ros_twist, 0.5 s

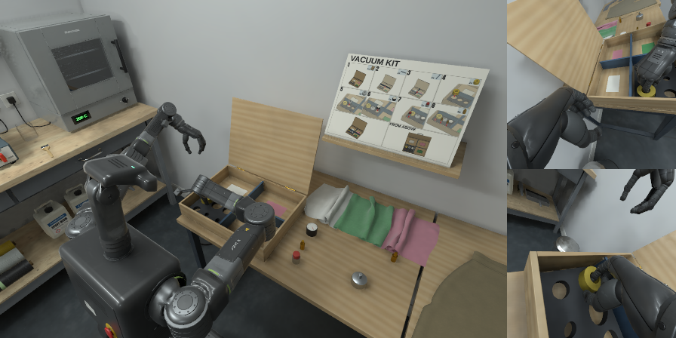R 511 196 36, 8 3 -100, 70 71 7, 4, tips 17 35 123, 17 64 125, 6 45 64, -10 42 56, -22 42 51. L 636 367 177, -15 -10 -98, -57 82 1, 31, tips 15 -23 124, 21 -70 125, 4 -70 125, -12 -70 121, -27 -72 109. Base. Camera -85 -551 903, 63 49 -60, 58 -81 -6

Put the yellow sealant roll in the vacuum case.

right_twist: {linear: {x: 0.000, y: 0.000, z: 0.000}, angular: {x: 0.00, y: 0.00, z: 0.00}}
right_gripper: {position: 0.017}
right_thumb: {thumb_x: -0.005, thumb_y: -0.013, thumb_z: 0.003}
right_index: {index_x: -0.003, index_y: -0.001, index_z: 0.000}
right_middle: {middle_x: 0.000, middle_y: -0.002, middle_z: 0.014}
right_ring: {ring_x: 0.000, ring_y: 0.000, ring_z: 0.009}
right_little: {little_x: -0.001, little_y: -0.004, little_z: 0.014}
left_twist: {linear: {x: 0.000, y: 0.000, z: 0.000}, angular: {x: 0.00, y: 0.00, z: 0.00}}
left_gripper: {position: 0.032}
left_thumb: {thumb_x: 0.000, thumb_y: 0.000, thumb_z: 0.000}
left_index: {index_x: 0.000, index_y: 0.000, index_z: 0.000}
left_middle: {middle_x: 0.000, middle_y: 0.000, middle_z: 0.000}
left_ring: {ring_x: 0.000, ring_y: 0.000, ring_z: 0.000}
left_little: {little_x: 0.000, little_y: 0.000, little_z: 0.000}
cmd_vel: {linear: {x: 0.000, y: 0.000}, angular: {z: 0.000}}
